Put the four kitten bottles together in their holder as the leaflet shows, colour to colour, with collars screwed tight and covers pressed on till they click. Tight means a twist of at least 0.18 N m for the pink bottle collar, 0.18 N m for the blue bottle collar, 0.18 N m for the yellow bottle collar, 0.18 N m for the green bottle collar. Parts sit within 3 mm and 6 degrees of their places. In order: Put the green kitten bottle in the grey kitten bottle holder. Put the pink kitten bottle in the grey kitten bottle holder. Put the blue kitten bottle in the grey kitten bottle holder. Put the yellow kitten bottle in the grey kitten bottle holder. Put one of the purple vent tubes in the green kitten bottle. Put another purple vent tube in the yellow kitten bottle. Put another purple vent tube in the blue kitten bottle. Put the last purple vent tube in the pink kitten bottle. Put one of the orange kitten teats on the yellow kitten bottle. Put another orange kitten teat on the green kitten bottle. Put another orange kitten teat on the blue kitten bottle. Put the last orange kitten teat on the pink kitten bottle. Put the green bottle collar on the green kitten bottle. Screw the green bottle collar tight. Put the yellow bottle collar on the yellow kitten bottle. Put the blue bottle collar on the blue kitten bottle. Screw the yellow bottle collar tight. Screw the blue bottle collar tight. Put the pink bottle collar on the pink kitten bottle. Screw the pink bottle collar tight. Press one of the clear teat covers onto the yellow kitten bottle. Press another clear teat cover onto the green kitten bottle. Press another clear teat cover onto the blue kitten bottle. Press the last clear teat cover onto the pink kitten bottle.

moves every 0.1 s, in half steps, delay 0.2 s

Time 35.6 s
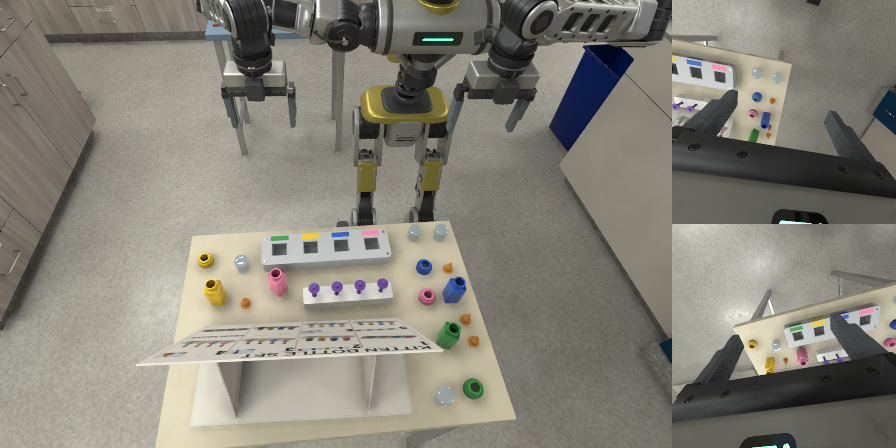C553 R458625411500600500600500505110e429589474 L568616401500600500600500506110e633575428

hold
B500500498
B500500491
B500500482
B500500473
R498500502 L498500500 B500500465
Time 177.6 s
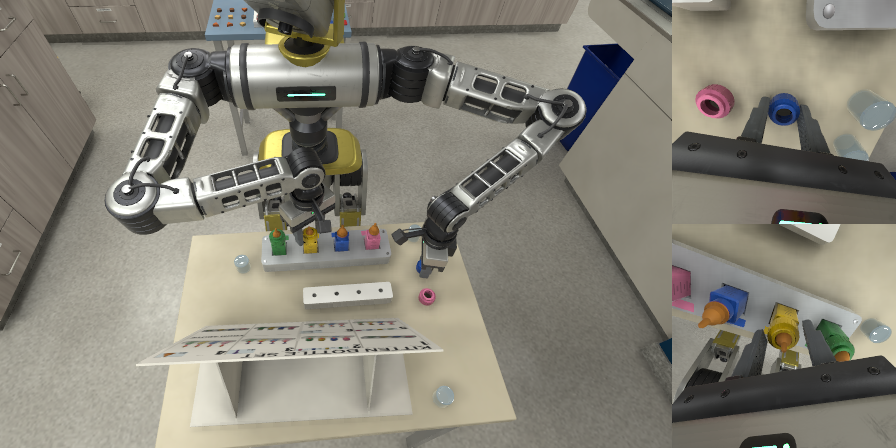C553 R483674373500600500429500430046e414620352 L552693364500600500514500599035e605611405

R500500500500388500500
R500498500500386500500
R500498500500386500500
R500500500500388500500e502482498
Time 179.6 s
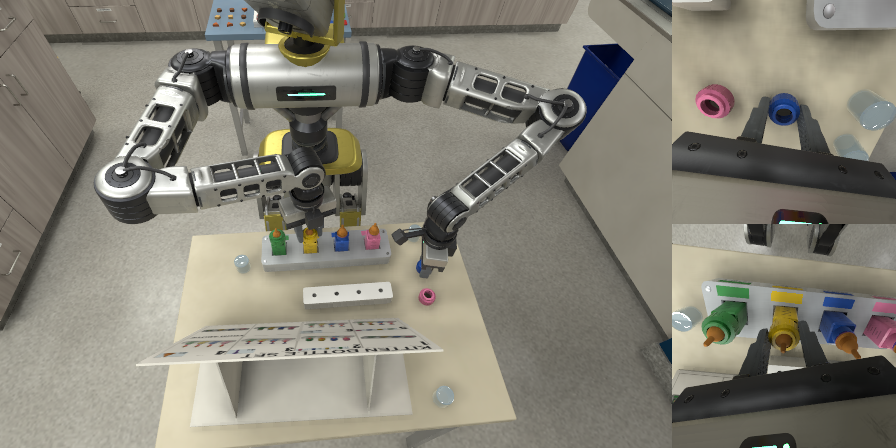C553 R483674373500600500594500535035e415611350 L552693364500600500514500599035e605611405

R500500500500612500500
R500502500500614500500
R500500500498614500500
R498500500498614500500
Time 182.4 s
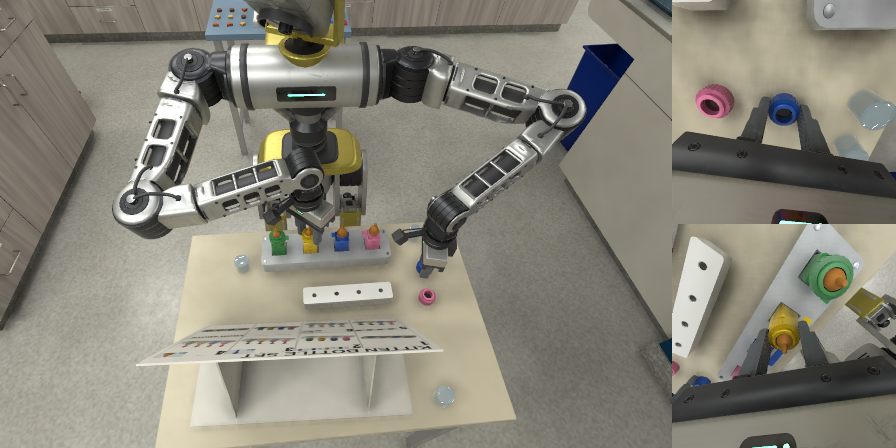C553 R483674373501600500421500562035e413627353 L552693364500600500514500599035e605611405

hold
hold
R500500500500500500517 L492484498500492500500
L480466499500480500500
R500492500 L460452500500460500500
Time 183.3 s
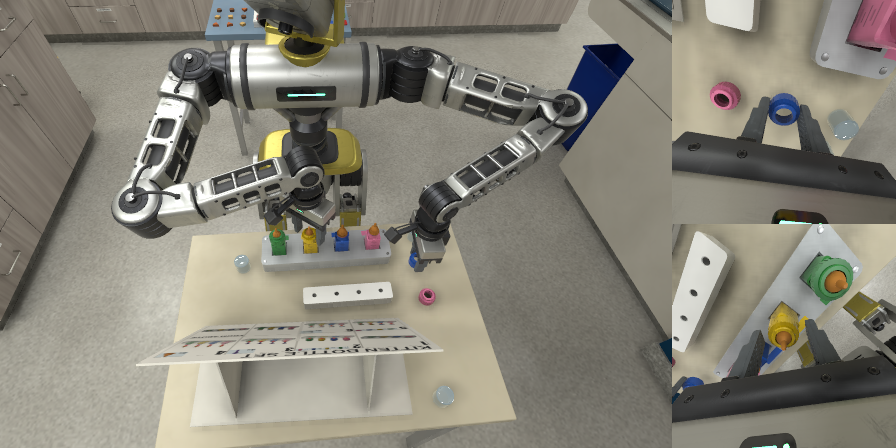C553 R483672373500600500417501555052e414626353 L544684364500600500486500599035e603609401

R437466485500500502503e432448505 L442464505500420500500
R419486480e411472520 L444466505500420500500
R415506478e404498535 L444466505500420500500
R417522478500498500495e404504543 L444466507500420500500
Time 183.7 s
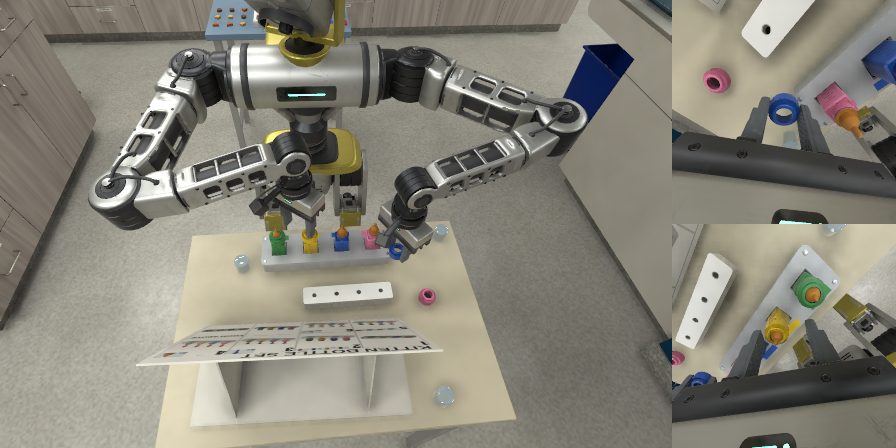C553 R475664371500600499417500555052e406618353 L531675365501600500434500575035e597607390

R419530478 L442468507500420500500
R423540480 L440470509500420500500
R429546481 L436468511500420502500
R439550485 L433470519500424500500e442478453
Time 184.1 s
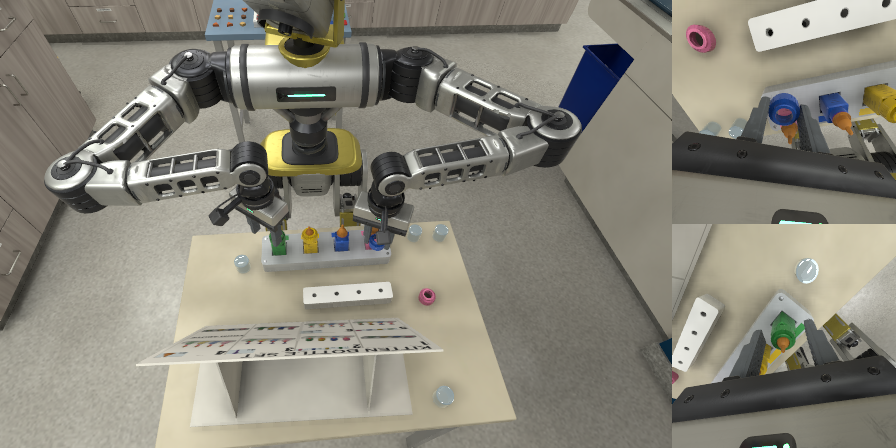C553 R457667366500600500416501554050e385618362 L519668366501600500404501527035e589605381

R453548486 L435474527500430500500
R470540491 L449484531500448500500
R486530495 L470496532500466502500
R496516498 L487502521500482502500
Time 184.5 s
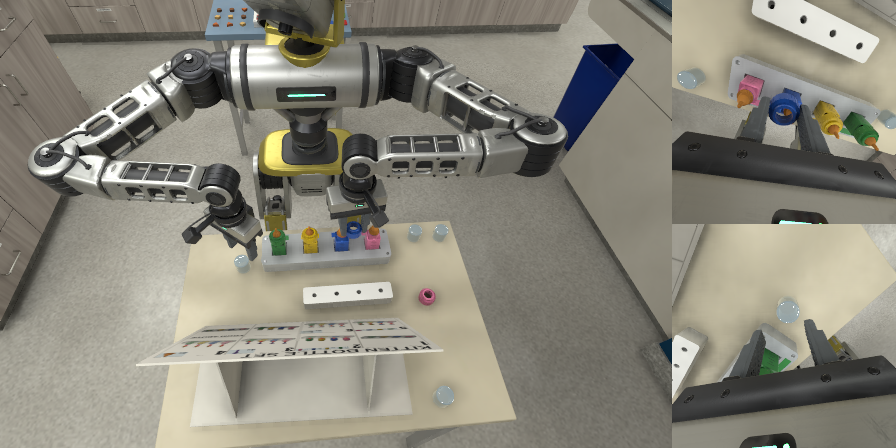C553 R444677363500600500416500554050e373621373 L505662370501600500404501472035e577601371

R500506500
hold
hold
hold
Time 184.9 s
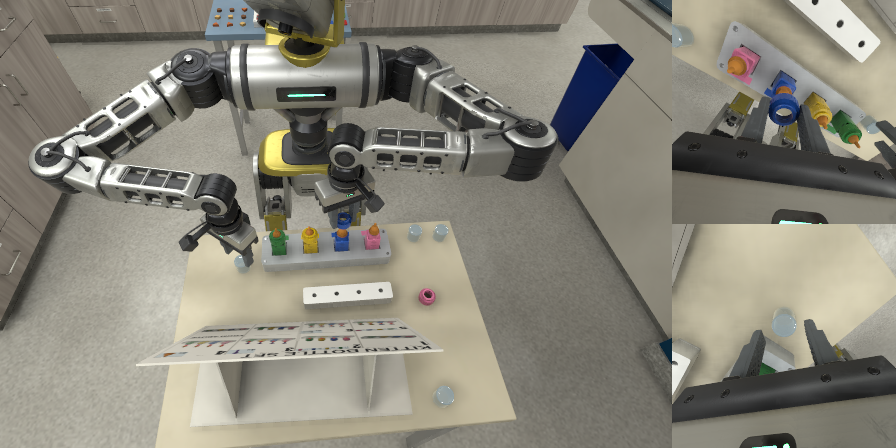C553 R442681362500600499416500554050e371622374 L501661374500600500410500457035e573600368

L500518500
L500538502
L500544502
L500540502
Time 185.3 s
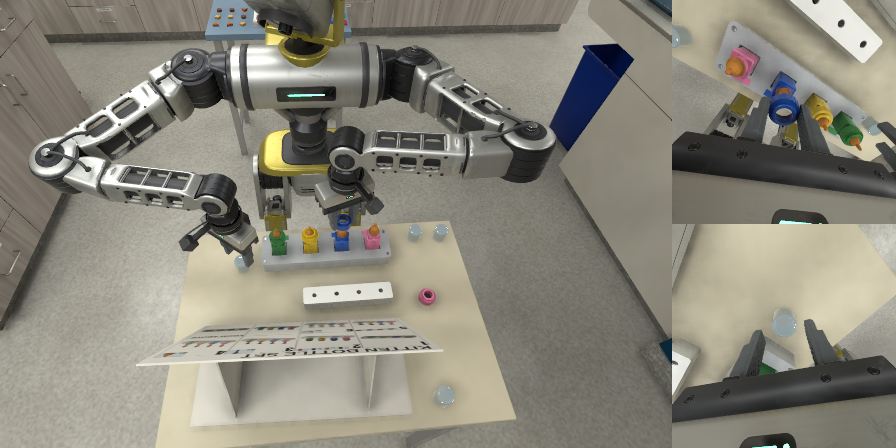C553 R442681362500600499416500555050e371622374 L501664374500600500410500457035e573601368

L500534500
L500524500
L500512500
hold
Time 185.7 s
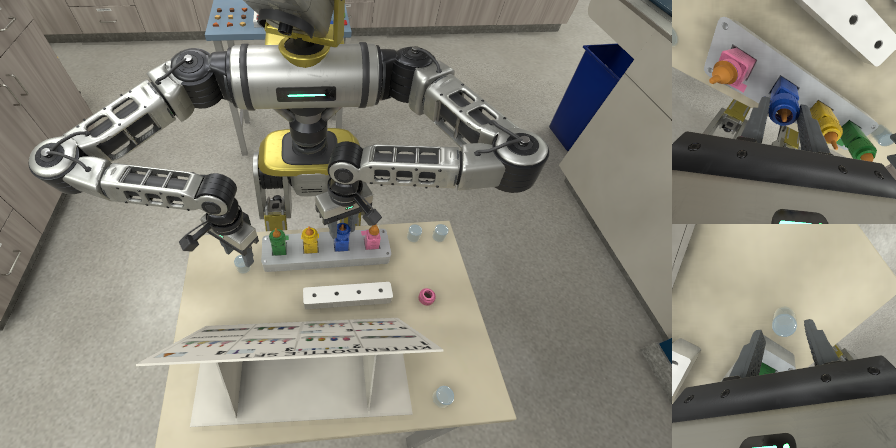C553 R442681362500600499416500554050e371622374 L501672375500600500410500457035e573607368

hold
L500504500500536500500
L500504500500572500500e494490498
L500504500500596500500
L500504500500608500500
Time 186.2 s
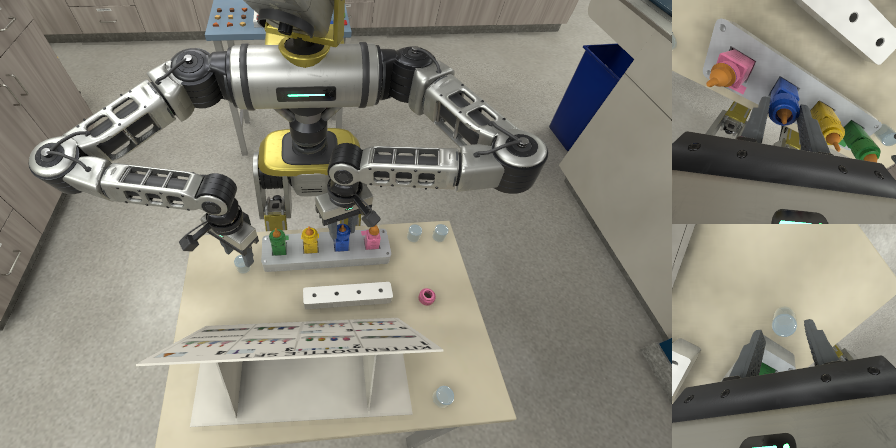C553 R442681362500600499416500554050e371622374 L501672375500600500406500466035e572607368

L500504500500614500500
L500504500500614500500
L500504500500614500500
L500504500500614500500e500490500
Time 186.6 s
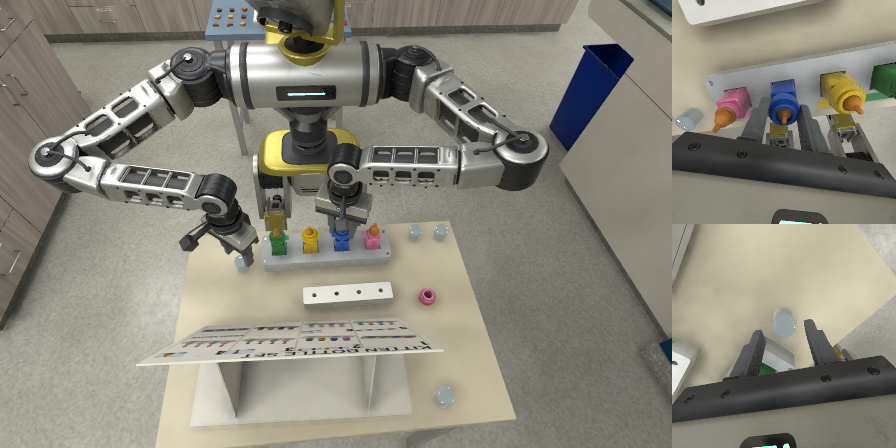C553 R442681362500600499416500555050e371622374 L501672375500600500408500539035e572605367

L500504500500614500500
L500504500500614500500
L500504500500616500500e496488498
L500504500502614500500
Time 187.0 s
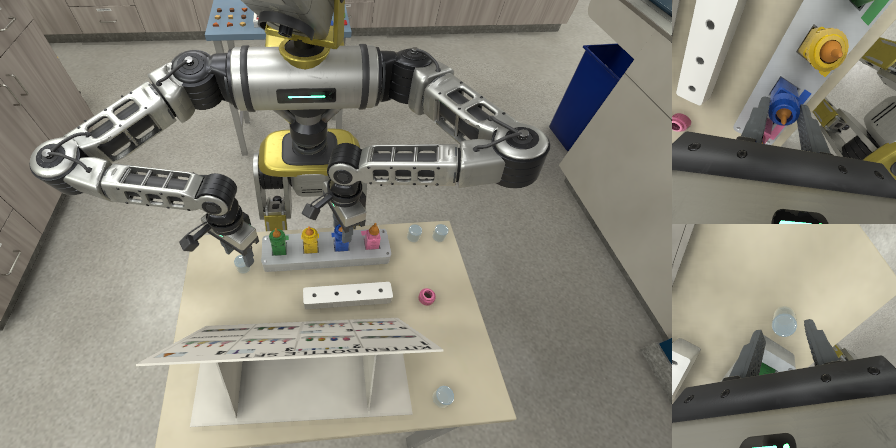C553 R442682363500600499416500554050e371623374 L501673375500600500466500594035e572603367

L500504500502614500500
L500504500500614500500
L500504500500614500500
L500504500500614500500
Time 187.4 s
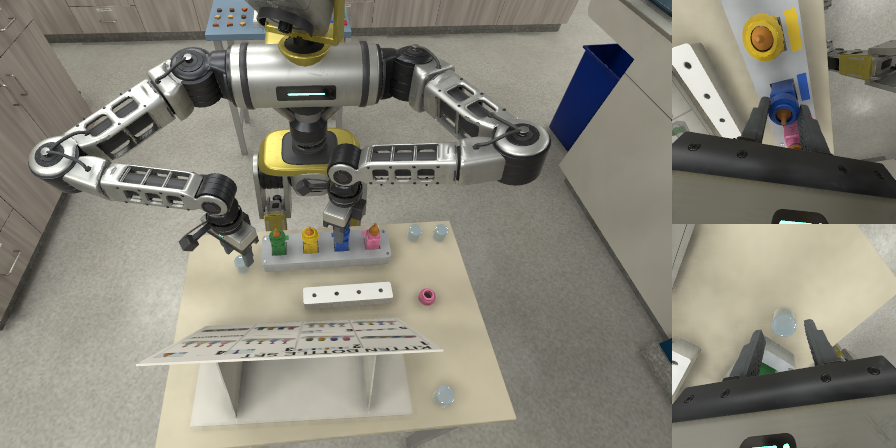C553 R442681362500600499416500555050e371622374 L501673375500600500547500588035e571601367

L500504500500612500500e498492500
L500504502500612500500
L500504500500614500500
L500504500502614500500
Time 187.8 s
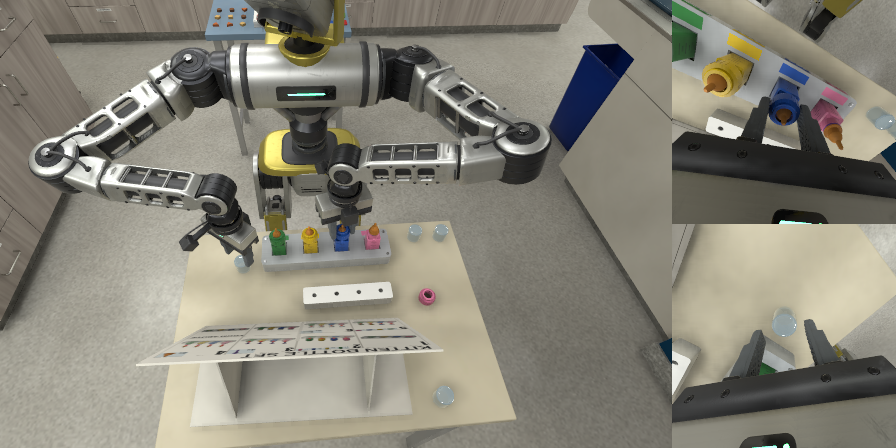C553 R442681362500600499416500554050e371622374 L501673375500600500597500525035e571600367

L500504500502614500500e494492498
L500504500500614500500
L500504502500614500500
L500504502500610500500
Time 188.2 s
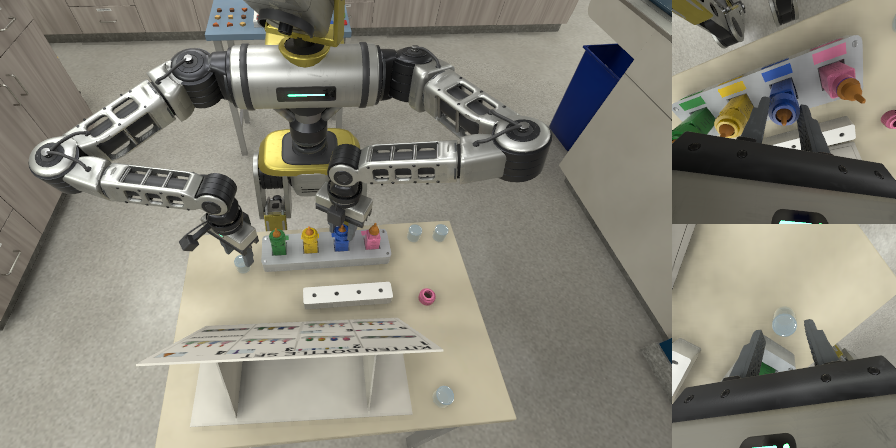C553 R442681362500600499416500555050e371622374 L501673375500600500584500445035e571599367

L500504500500590500500
L500504500500566500500
L500502500500538500500
hold
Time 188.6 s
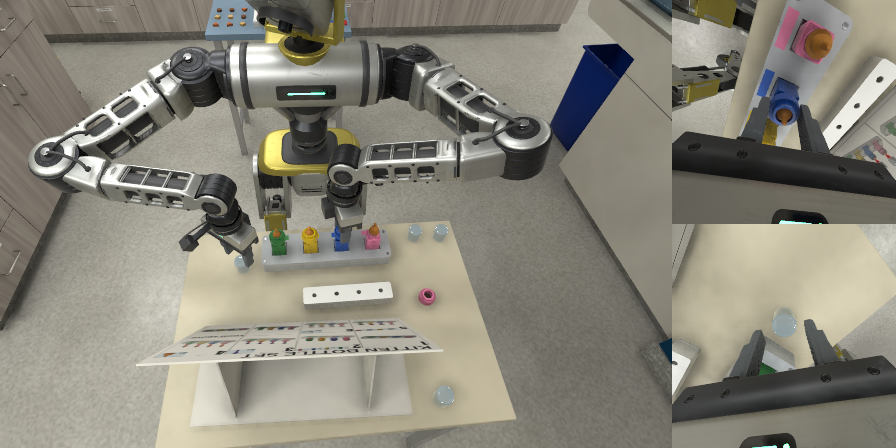C553 R442681362500600499416500555050e371622374 L501673375500600500523500403035e570598367

hold
hold
L500500500
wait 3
L500500500500500500514
L500500500500500500511
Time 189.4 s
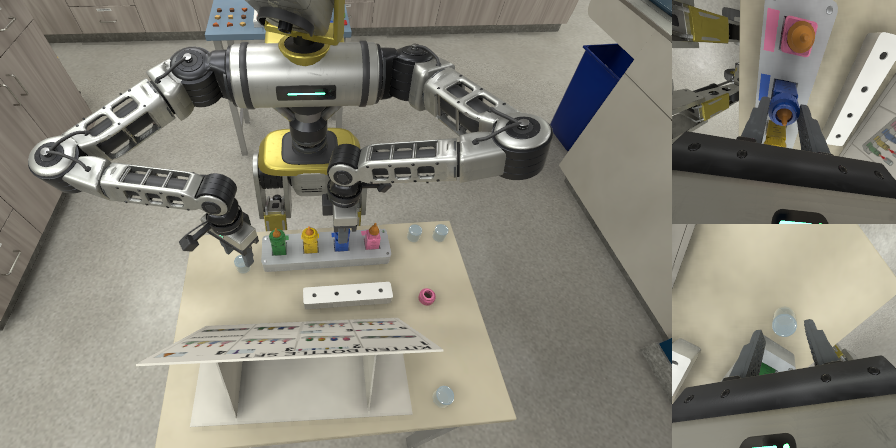C553 R442681362500600499416500554050e371622374 L501673375500600500506500400035e570598367

hold
hold
L500500500500486500500
L500502500500452500500
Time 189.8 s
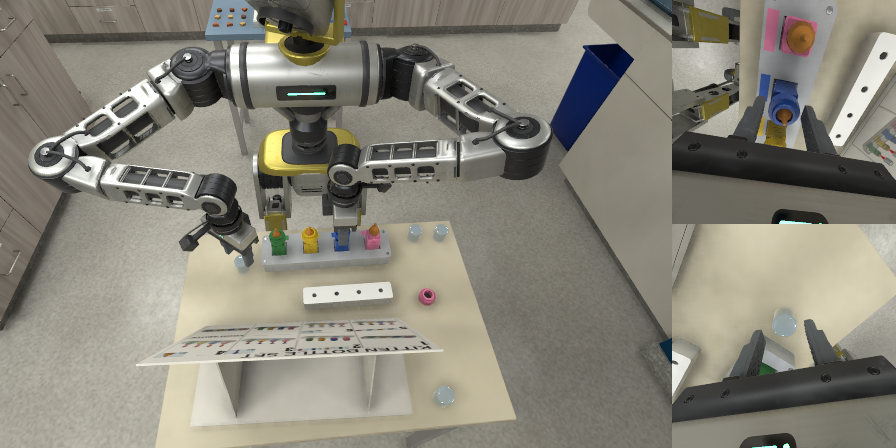C553 R442681362500600499416500554050e371622374 L501673375500600500506500400046e570598367

L500502500500420500500
L500502500500398500500
L500500500500388500500
L502500500500384500500e504502502
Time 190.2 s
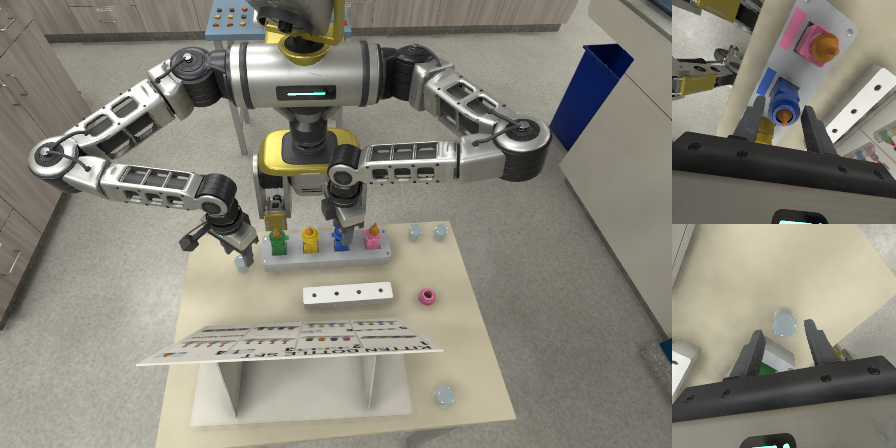C553 R442681362500600499416500555050e371622374 L501673375500600500546500411046e570599367

L502500500500384500500
L500500500500384500500
L500500500500384500500
L500500500500384500500
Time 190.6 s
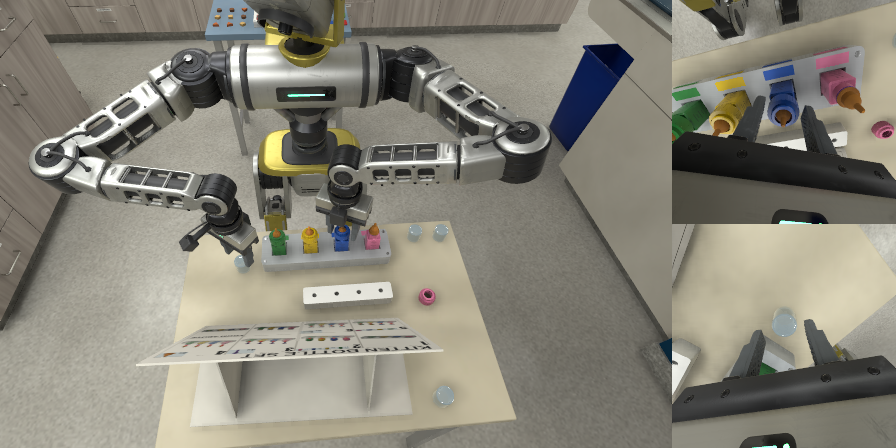C553 R442681362500600499416500554050e371622374 L502673375500600500597500476046e571600367

L500500500500384500500e502504500
L500500500500384500500
L500500500500384500500
L500500500500384500500
